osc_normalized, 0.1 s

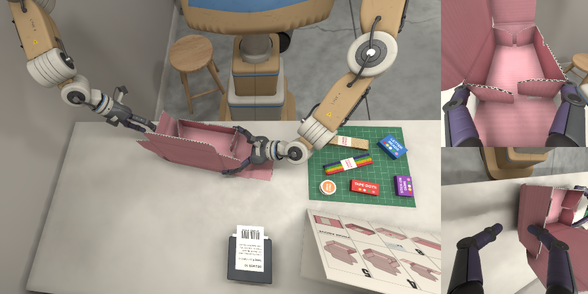R 369 -353 910, 6 43 -90, 13 89 43, 44, tips 0 -29 146, 0 31 147. L 413 -77 843, -14 -88 -45, -99 15 0, 126, tips 0 80 141, 0 -78 142. Base. Camera 659 20 1573, -33 -16 -93, -8 99 -15

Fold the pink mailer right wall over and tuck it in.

[0.008, 0.050, 0.011, 0.000, 0.000, 0.000, 0.31, 0.000, 0.000, 0.000, 0.000, 0.000, 0.000, 0.000, 0.000, 0.000, 0.000, 0.000, 0.000, -1.00, 0.000, 0.000, 0.000, 0.000, 0.000, 0.000, 0.000, 0.000, 0.000]
